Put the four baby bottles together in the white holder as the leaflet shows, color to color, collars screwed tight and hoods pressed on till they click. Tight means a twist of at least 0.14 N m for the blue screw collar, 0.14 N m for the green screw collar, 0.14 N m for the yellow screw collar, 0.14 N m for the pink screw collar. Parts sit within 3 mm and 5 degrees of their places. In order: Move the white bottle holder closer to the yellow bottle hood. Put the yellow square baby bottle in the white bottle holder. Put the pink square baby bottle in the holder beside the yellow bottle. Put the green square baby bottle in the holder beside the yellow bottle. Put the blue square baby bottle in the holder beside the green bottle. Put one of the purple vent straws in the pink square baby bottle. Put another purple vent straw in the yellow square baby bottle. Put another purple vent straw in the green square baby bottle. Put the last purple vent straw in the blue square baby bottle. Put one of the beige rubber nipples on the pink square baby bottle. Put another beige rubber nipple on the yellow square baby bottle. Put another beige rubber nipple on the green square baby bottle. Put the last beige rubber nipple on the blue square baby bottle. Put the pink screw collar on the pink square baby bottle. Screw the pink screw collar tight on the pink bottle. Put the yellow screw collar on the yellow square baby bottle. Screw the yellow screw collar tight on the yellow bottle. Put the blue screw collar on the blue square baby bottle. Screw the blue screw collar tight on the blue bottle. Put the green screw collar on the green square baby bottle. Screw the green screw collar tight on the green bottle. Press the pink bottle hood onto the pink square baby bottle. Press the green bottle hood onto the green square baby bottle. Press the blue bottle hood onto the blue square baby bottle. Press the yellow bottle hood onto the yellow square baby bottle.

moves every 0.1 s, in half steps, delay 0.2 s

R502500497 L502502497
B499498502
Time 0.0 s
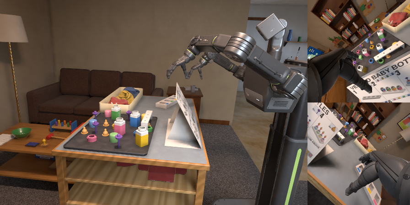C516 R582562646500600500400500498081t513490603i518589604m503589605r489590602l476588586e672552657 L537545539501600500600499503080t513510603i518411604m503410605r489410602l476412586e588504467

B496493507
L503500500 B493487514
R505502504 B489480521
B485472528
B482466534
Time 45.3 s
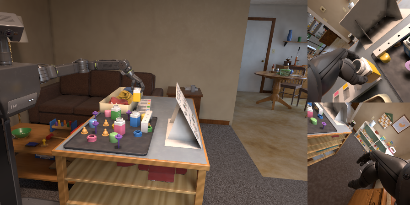C516 R392548383500600500599500515056t513505605i520574605m505574605r491534555l482533550e299513400 L478584619500600500400500505044t512489605i520432605m505432605r491464547l482465543e381547629

B506549505
B507556505
B507559505
B508559505
B507556505
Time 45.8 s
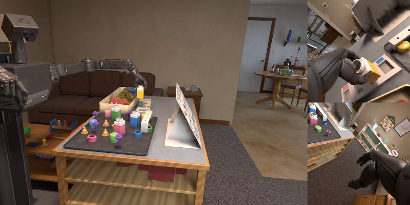C516 R401548411500600499599500517056t513505605i520574605m505574605r491534555l482533550e308513426 L483585648499600500400499503044t512489605i520432605m505432605r491464547l482465543e386547655

B506550504
B505540503
L496496495500500500500 B504527503
B502513502
L496494489t503478496r500499500l500499499
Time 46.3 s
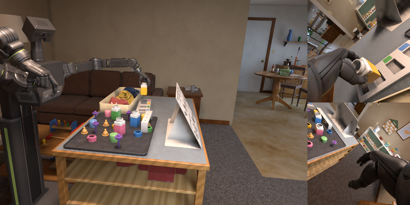C516 R409547437500600499598501518056t513505605i520574605m505574605r491534555l482533550e315513449 L488585675499600499400499502044t512489605i520432605m505432605r491464547l482465543e390547680

hold
hold
hold
hold
hold
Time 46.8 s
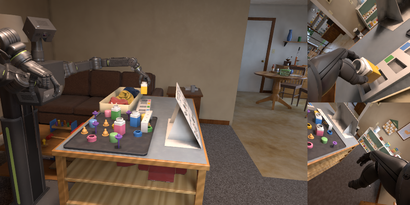C516 R409548436500600499598500518056t513505605i520574605m505574605r491534555l482533550e316513449 L488584674499600500400499502045t514489605i520432605m505432605r491464547l482464542e390547680

hold
Lt500478496
hold
hold
L499516502
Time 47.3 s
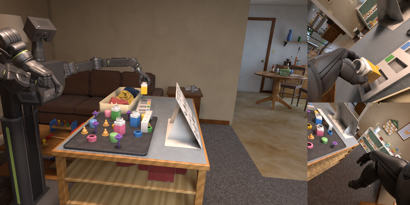C516 R409548436500600499598500518056t513505605i520574605m505574605r491534555l482533550e316513449 L488584675499600500400499502044t513489605i520432605m505432605r491464547l482464542e390547681

L497532500
L497554500
L497570500
L497574500
L497568500
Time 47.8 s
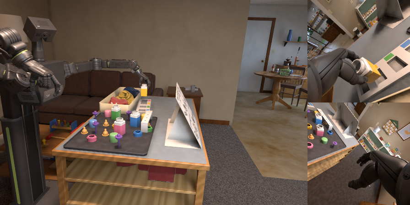C516 R409548436500600499598500518056t513505605i520574605m505574605r491534555l482533550e316513449 L488592675499600500400499502044t513489605i520432605m505432605r491464547l482464542e390549681

L497550500
L497534500
L498520499
L498510499
hold
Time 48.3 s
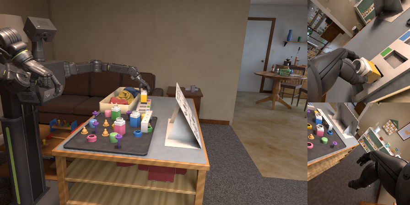C516 R409548436500600499598500518056t513505605i520574605m505574605r491534555l482533550e316513449 L488601675499600500400499502044t513489605i520432605m505432605r491464547l482464542e390552681

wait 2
L497502500
L498506499
L498510499
L500514497
L498514496
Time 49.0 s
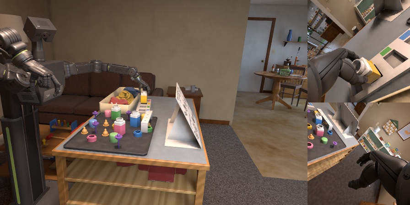C516 R409548436500600499598500518056t513505605i520574605m505574605r491534555l482533550e316513449 L488603675499600500400499502044t513489605i520432605m505432605r491464547l482464542e390552681

L498516496
L498514496
L498516499
L498516499
L497516500
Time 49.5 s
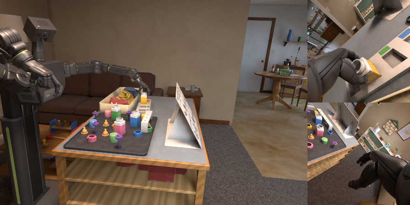C516 R409548436500600499598500518056t513505605i520574605m505574605r491534555l482533550e316513449 L488606674499600500400499502044t513489605i520432605m505432605r491464547l482464542e391553681

L498514499501498498500
L498514499
L497514500
L497516500500500500500
L499516502
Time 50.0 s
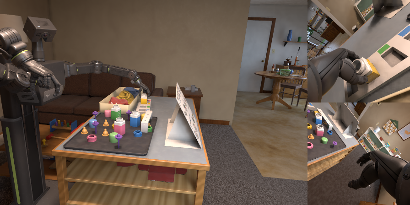C516 R409548436500600499598500518056t513505605i520574605m505574605r491534555l482533550e316513449 L488609674500600500400500501044t512489605i520432605m505432605r491464547l482464542e391554681

L500512500
L500508500
hold
L497504500
hold
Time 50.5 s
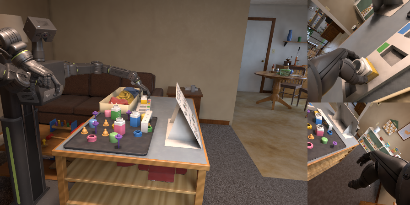C516 R409548436500600499598500518056t513505605i520574605m505574605r491534555l482533550e316513449 L488611674500600500400500501044t512489605i520432605m505432605r491464547l482464542e391555680

hold
Lt502484498i500508499m500507499
Lt500495500i500502500m500502500
Lt500501500i500499500m500499500
Lt500501500i500499500m500499500
Lt500502500i500498500m500498500
Lt500502500i500498500m500498500
Lt500507500i500494500m500494500r500500501l500500501
Lt500509500i500491500m500491500r500502503l500501503
Li500494500m500494500r500502506l501502505
Li500497500r500501503l500501503
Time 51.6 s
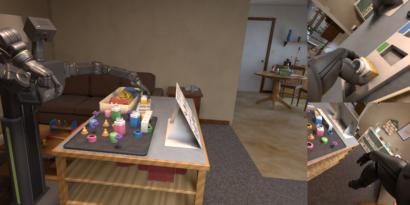C516 R409548436500600499598500518056t513505605i520574605m505574605r491534555l482533550e316513449 L488612674500600500400500501054t512494605i520427605m506427605r491464547l481464543e391555680

Lr500500502l501501504
Lr500500502l501501503
L498496499
L497482498r500500502l500500501
L496464489
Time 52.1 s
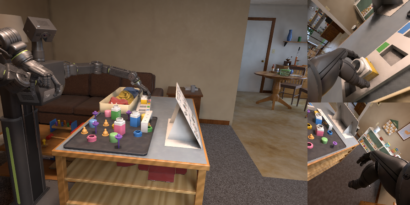C516 R409548436500600499598500518056t513505605i520574605m505574605r491534555l482533550e316513449 L488611674500600500400500501067t512501605i520421605m506421605r492466553l482467549e391555680

L491450463500502500500r500500501e493478502
L484446432500506500500e492474504
L477454402500508500500r500501501
L472468382500510500500
L470482371499512502500
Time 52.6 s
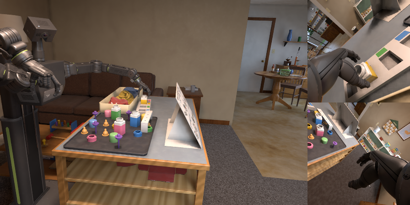C516 R409548436500600499598500518056t513505605i520574605m505574605r491534555l482533550e316513449 L487604669500600500400500502067t512501605i520421605m506421605r492466555l482467550e390552681

L470488366499512502500
L471492364499512502500
L469494363499512502500e531488479
L470494366498512499500e534482476
L470492366498512499500
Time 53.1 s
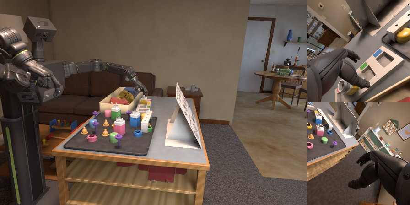C516 R409548436500600499598500518056t513505605i520574605m505574605r491534555l482533550e316513449 L482599643499600500400499509067t512501605i520421605m506421605r492467555l482467550e392550680

L470492366498512499500
L468492364499512502500
L470494366499512502500
L470494366499510502500e559482440
L470492366499510502500
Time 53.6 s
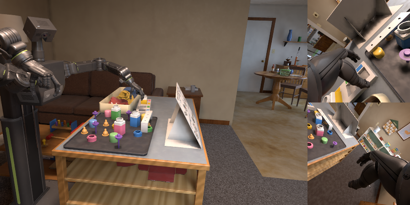C516 R409548436500600499598500518056t513505605i520574605m505574605r491534555l482533550e316513449 L475597612500600500402500519067t512501605i520421605m506421605r492467555l482467550e403547671

L469490367500512500500
L470490366498512499500
L471492367498512499500e556484414
L471494367498512499500e552482409
L470494368500512500500
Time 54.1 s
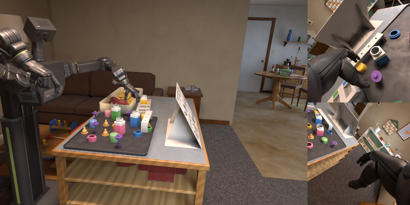C516 R409548436500600499598500518056t513505605i520574605m505574605r491534555l482533550e316513450 L470595584499600500404499526067t512501605i520421605m506421605r492467555l482467550e415544656

L469494367500512500500
L469492367497510500500
L469494373497510500500e532492393
L472498380498510499500e524490397
L475506398498510499500
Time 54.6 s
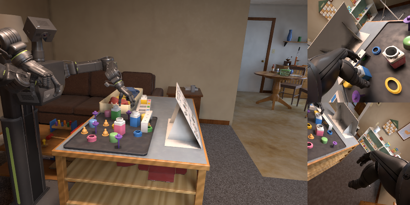C516 R409548436500600499598500518056t513505605i520574605m505574605r491534555l482533550e316513449 L465594558499600501406499533067t512501605i520421605m506421605r492467555l482467550e423542640

L481514420
L487520452
L493522477498502499500
L495518494
L497512500
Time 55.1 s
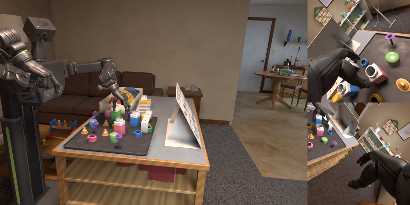C516 R409548436500600499598500518056t513505605i520574605m505574605r491534555l482533550e316513450 L460595538499600500408499538067t512501605i520421605m506421605r492467555l482467550e427543622

L497506500
hold
hold
hold
hold
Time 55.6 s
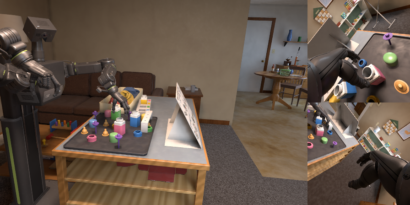C516 R409548436500600499598500518056t513505605i520574605m505574605r491534555l482533550e316513450 L460598536499600500408500539067t512501605i520421605m506421605r492467555l482467550e427544621

hold
hold
L499502504
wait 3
L498502503
L496516505
L496530505500502500500
L498544506
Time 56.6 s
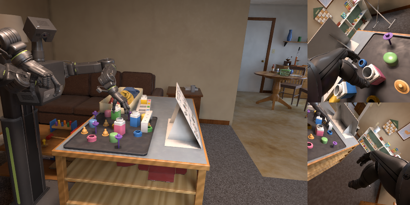C516 R409548436500600499598500518056t513505605i520574605m505574605r491534555l482533550e316513450 L460598537499600500408500539067t512501605i520421605m506421605r492467555l482467550e427544621

L499550504
L499552504
L498550503
L499542502e502516491
L496534502t500498500i500503500m500503500
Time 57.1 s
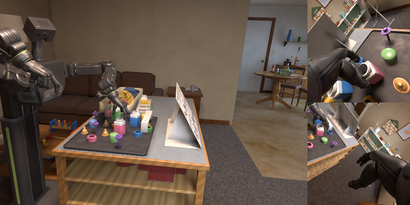C516 R409548436500600499598500518056t513505605i520574605m505574605r491534555l482533550e316513450 L460607537499600500408499540067t512501605i520421605m506421605r492467555l482467550e428550621

L498522503t500492500i500509500m500508500
Lt500489500i500512500m500512500
Lt500489500i500512500m500512500
L499502502t500491500i500505500m500505500
Lt500498500i500501500m500501500
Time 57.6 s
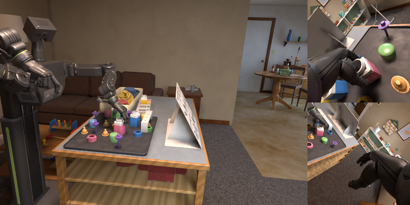C516 R409548436500600499598500518056t513505605i520574605m505574605r491534555l482533550e316513450 L460612537499600500408499540049t512493605i520431605m506431605r492467555l482467550e428552621

Lt501489499i499504500m500504499r500499498l500500499
Lt502481498i499508499m499508498r500500497l500500498
Lt502479497i499510499m499510498l501500498
L499492502t501478496i499513498m500512497r500500498l501500498
L499472504m500512497r500500498l501500498
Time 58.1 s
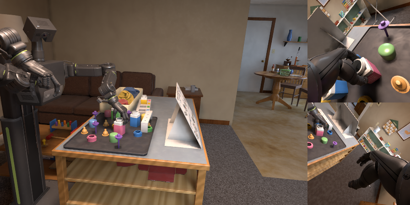C516 R409548436500600499598500518056t513505605i520574605m505574605r491534555l482533550e316513450 L460612537499600500408499540045t513491605i520433605m505433605r492466553l482467548e428552621

L501444511r500500498
L502416524r500500498l500500498
L507400546500498500500e489442544
L512396573500496500500r500500498l500500498e482438567
L516408598500494500500e475446582
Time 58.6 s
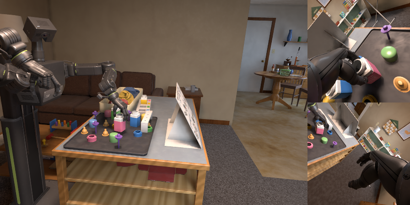C516 R409548436500600500598500518056t513505605i520574605m505574605r491534555l482533550e316513450 L460605539499600500408500540044t512491604i520433605m505433605r492467551l482467546e427548623

L518424617500492500500e467460598
L521444630502490501500r500499499l500499499e462474602
L523460637500488503500e457490605
L523474641500488503500e452498602
L523484644500490500500e446504600
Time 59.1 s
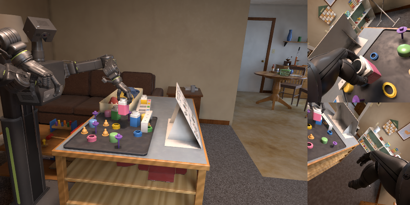C516 R409548436500600500598500518056t513505605i520574605m505574605r491534555l482533550e316513449 L464586560500600500406500535044t512491604i520433605m505433605r492466548l482466544e420538645

L524490645500490500500r500499499l500499499e441508596
L524492645500490500500e438512591
L524492645502490501500e438512581
L523494647502490501500e437512572
L523494644502488501500
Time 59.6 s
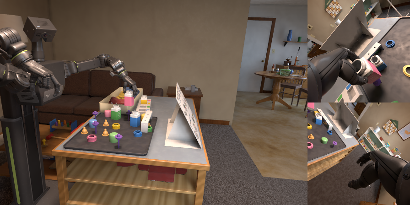C516 R409548436500600500598500518056t513505605i520574605m505574605r491534555l482533550e316513449 L470582590499600499404500528044t512491604i520433605m505433605r492465547l482465543e408540665

L523494644500488500500
L523492641501490498500
L523492644501490498500
L524492642503490500500
L524492642502490501500
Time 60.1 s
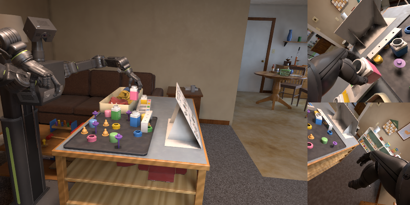C516 R409548436500600499598500518056t513505605i520574605m505574605r491534555l482533550e316513449 L474581617499600499402499521044t512491604i520433605m505433605r492465547l482465543e398543675

L524492642500490500500e466502522
L523492641500490500500
L523492644501488498500
L523494644501488498500
L524498642501488498500
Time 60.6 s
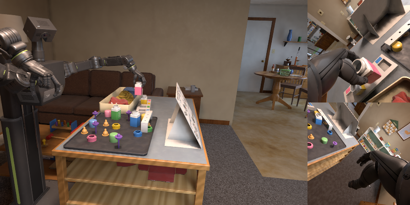C516 R409548436500600499598500518056t513505605i520574605m505574605r491534555l482533550e316513449 L480579649499600499401499514044t512491604i520433605m505433605r492465547l482465543e388546682

L524506640501490498500
L522520638501488498500
L522534635501488498500
L520556621503488500500
L516578603e532514482
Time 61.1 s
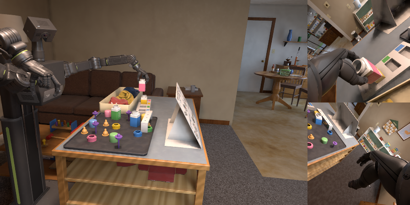C516 R409548436500600499598500518056t513505605i520574605m505574605r491534555l482533550e316513449 L485579676499600499400499507044t512491604i520433605m505433605r492465547l482465543e388547682

L513592575
L508592549
L503578525
L500560510
L500538503
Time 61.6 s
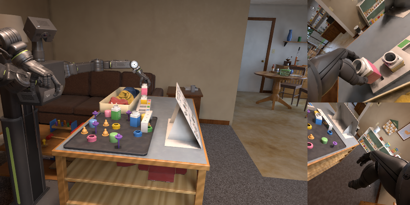C516 R409548436500600499598500518056t513505605i520574605m505574605r491534555l482533550e316513449 L489595697499600499400499502044t512491604i520433605m505433605r492465547l482465542e394552678

L500522500
hold
hold
hold
hold
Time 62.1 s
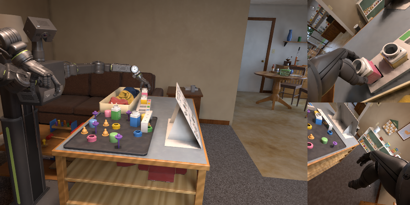C516 R409548436500600499598500518056t513505605i520574605m505574605r491534555l482533550e316513449 L489602698499600500400499502044t512491604i520433605m505433605r492465547l482465542e395554678

hold
hold
L498500496
hold
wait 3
L498504499
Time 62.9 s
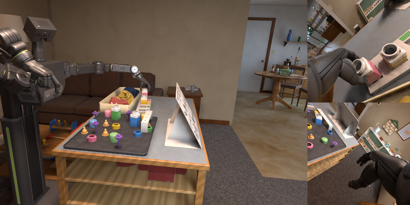C516 R409548436500600499598500518056t513505605i520574605m505574605r491534555l482533550e316513449 L489602697499600500400499502044t512491604i520433605m505433605r492465547l482465542e395554678

L497510500498500499500
L499514502
L499516502
L499516502498502499500
L498516499
L498516499
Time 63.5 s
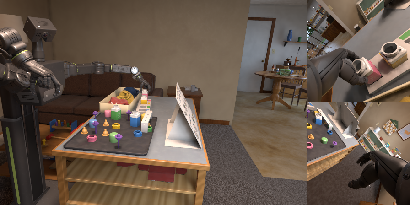C516 R409548436500600499598500518056t513505605i520574605m505574605r491534555l482533550e316513449 L489604697500600499400500502044t512491604i520433605m505433605r492465547l482465542e395555678

L498516499
L497514500
L497514500
L497516500
L497516500
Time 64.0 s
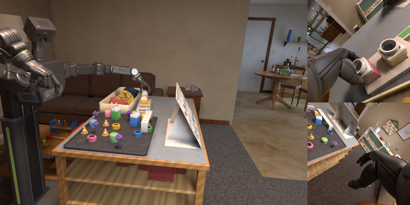C516 R409548436500600499598500518056t513505605i520574605m505574605r491534555l482533550e316513449 L489608697500600499400500503044t512491604i520433605m505433605r492465547l482465542e395557678

L498516499
L498514499
L498514499
hold
L497506500
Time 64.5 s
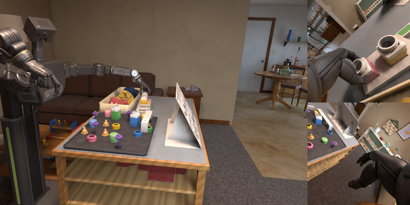C516 R409548436500600499598500518056t513505605i520574605m505574605r491534555l482533550e316513449 L489611697500600499400500503044t512491604i520433605m505433605r492465547l482465542e396558677

hold
L498504499
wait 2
Lt500486499i500507499m500507499r500499500
Lt500498500i500501500m500501500r500499500
Lt500501500i500499500m500499500r500501500
Lt500501500i500498500m500498500r500501500
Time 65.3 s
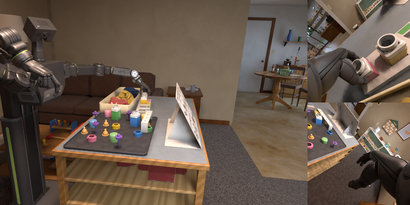C516 R409548436500600499598500518056t513505605i520574605m505574605r491534555l482533550e316513449 L489611697500600499400500502046t512492605i520433605m505433605r492464547l482465542e396558677

L497502500t500501500i500498500m500498500
Lt501502500i500497500m500498500
Lt501506500i500493500m500493500r500500502l500501502
Lt501508500i500491500m500490500r500501505
Lt500506500i500493500l500502505
Lt500502500l500500503
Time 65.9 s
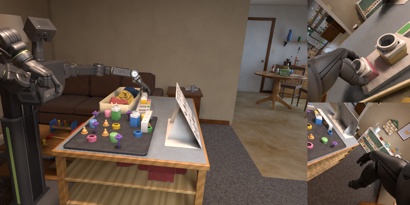C516 R409548436500600499598500518056t513505605i520574605m505574605r491534555l482533550e316513449 L489612697500600499400500503054t512495605i520428605m505429605r492465548l482465543e396558677

Lr500500502l500500502
Lr499500503l501501503
L498494499l501501503
L497478498r500500502
L493456490
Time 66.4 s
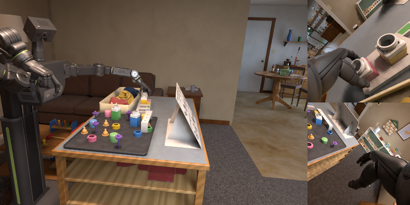C516 R409548436500600499598500518056t513505605i520574605m505574605r491534555l482533550e316513449 L489611697500600499400500503067t512500605i520421605m505421605r491466555l482467549e396558677

L483432467
L471424440500504500500
L457432411500510500500
L447448391499514502500e441478530
L443468378499516502500e445484526
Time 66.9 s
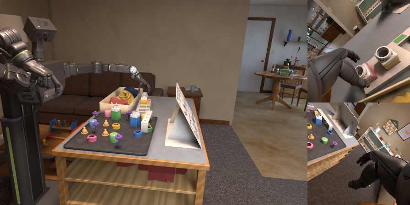C516 R409548436500600499598500518056t513505605i520574605m505574605r491534555l482533550e316513449 L485599689500600499400500504067t512500605i520421605m505421605r492466555l482467550e388553682

L438482371499516502500
L437492368499516502500
L437496366499518502500
L437496366499518502500
L438498364499516502500
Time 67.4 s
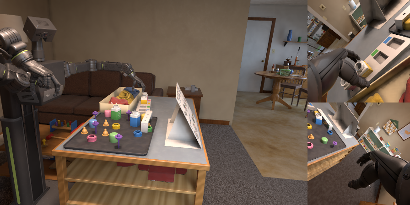C516 R409548436500600499598500518056t513505605i520574605m505574605r491534555l482533550e316513449 L474594663500600500401500515067t512500605i520421605m505421605r492466555l482467550e378552687

L439498367499516502500
L439500367499516502500
L437500368499516502500
L436500367499516502500
L436498367499516502500e536484482
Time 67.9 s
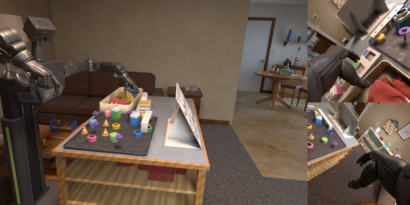C516 R409548436500600499598500518056t513505605i520574605m505574605r491534555l482533550e316513449 L463594638500600500403500525067t512500605i520421605m505421605r492466555l482467550e377552687

L437498368499516502500
L439500372499516502500
L445504382499516502500
L451512397499514502500
L463520421499510502500
